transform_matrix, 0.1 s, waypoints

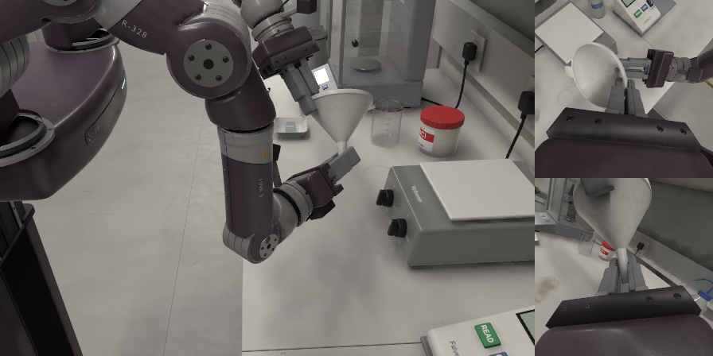R 520 -30 173, 71 69 12, 50 -62 61, 18. L 470 17 253, 43 -50 -75, -81 -58 -8, 8. Camera 379 -728 598, 1 84 -55, 100 -4 -3
right matrix: -0.493 0.500 0.712 0.520 0.376 -0.616 0.692 -0.030 0.785 0.609 0.116 0.173; gripper: 0.018
left matrix: 0.393 -0.813 0.430 0.470 -0.650 -0.577 -0.495 0.017 0.650 -0.085 -0.755 0.253; gripper: 0.008

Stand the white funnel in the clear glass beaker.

right matrix: -0.492 0.496 0.716 0.520 0.382 -0.615 0.689 -0.030 0.782 0.613 0.113 0.173; gripper: 0.050
left matrix: 0.392 -0.817 0.423 0.470 -0.653 -0.571 -0.498 0.017 0.648 -0.081 -0.757 0.253; gripper: 0.000
